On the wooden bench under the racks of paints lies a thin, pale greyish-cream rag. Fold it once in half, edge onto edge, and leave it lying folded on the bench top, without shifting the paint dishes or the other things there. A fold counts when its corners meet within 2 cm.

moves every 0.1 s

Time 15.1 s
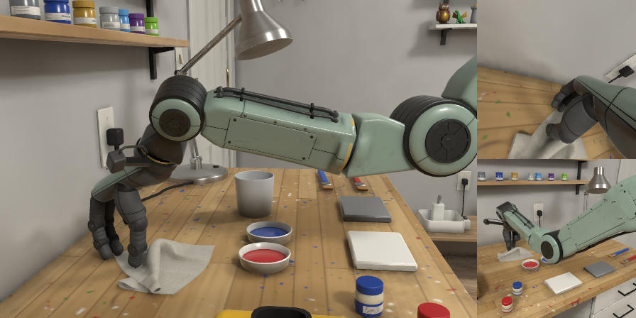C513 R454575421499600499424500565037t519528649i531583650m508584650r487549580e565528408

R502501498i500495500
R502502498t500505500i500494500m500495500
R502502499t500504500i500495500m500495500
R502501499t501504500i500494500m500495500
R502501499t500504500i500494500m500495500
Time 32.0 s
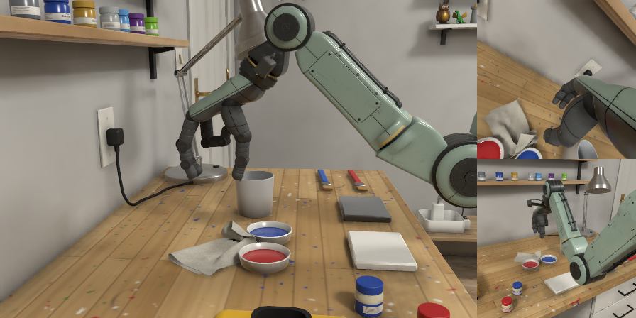C513 R489547444500600500406500534060t519516648i531596650m508595650r486548580e585544423

R500502495500496499500t500505500i500496500m500497500
R498504489500491497500t500508500i500493500m500493500
R497505484500487496500t500511500i500490500m500490500
R496507482500485496500t500511500i500489500m500489500
R496509482500484496500t500510500i500489500m500489500
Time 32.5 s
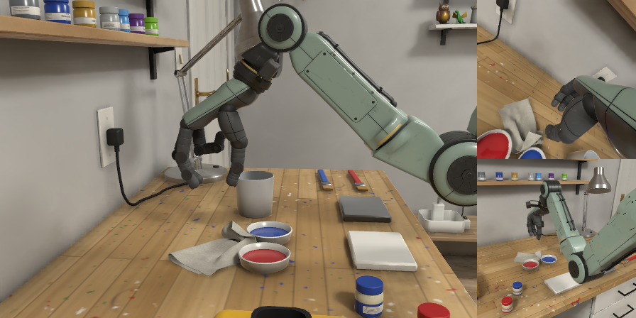C513 R488550438505600501401505516040t519527649i531585650m508586650r486548580e583543422

R497511482500483496500t500509500i500489500m500489500
R498513483500483496500t500509500i500493499m500495500
R498515485500483495500t500503500i500495499m500495500
R498517487500483495500t500503500i500497500m500497500
R498519490500483496500t500501499i500498500m500498499
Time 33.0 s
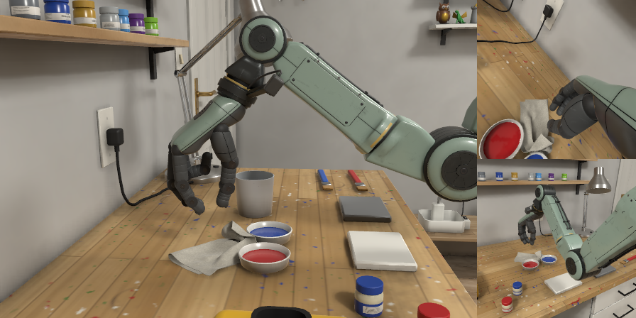C513 R487557429513599504402514483019t520537649i531574650m508575650r486548580e580541422

R499520492499484496500t501513496i499493498m499494497r500500497
R500520494499485496500t500502500i499500500m500499500r501500500
R501522497500490498500t500505499i499497499m500497499r500500499
R502523500t501510497i499494498m500495498r500501497
R502519500t500496501i501502501m500502501r500500501
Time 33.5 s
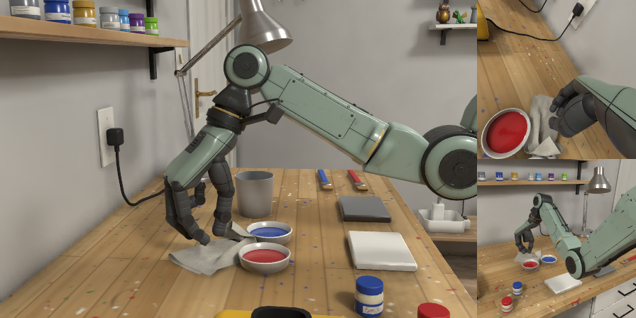C513 R488569427517598508409519462005t520545646i530569648m508570648r486548578e581541422

R501513500t499494502
R501508500i501506502
R500505501500500500500
R500503501
hold
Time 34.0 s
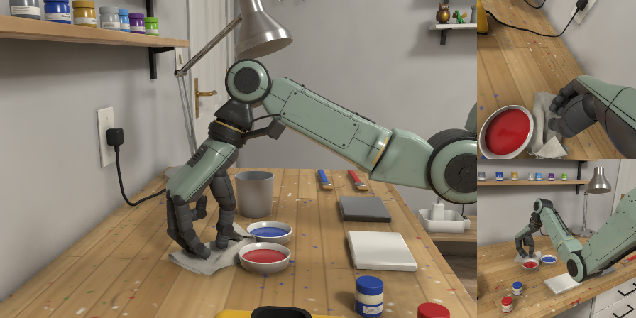C513 R488574427517598507409519463014t519539648i531572650m508573650r487548580e582542422

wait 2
R499502500i500502500
R494502499
R488501498
R485501497500497500500
R484501498500493500500i501503501
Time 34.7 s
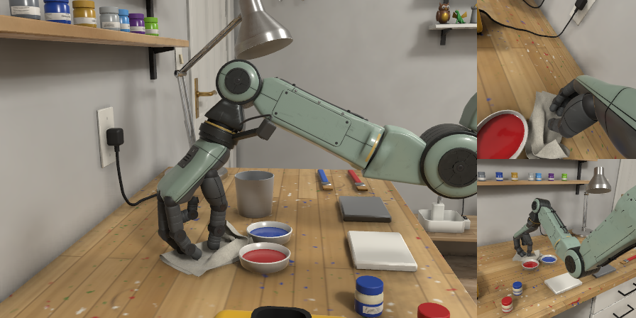C513 R483574426517598508410519461014t519539648i530572649m508573650r487548580e579539422

R484501498500489500500
R485501499500486500500
R485501499500485500500i501504502
R484501499500485501500
R484501499500486501500i500505502
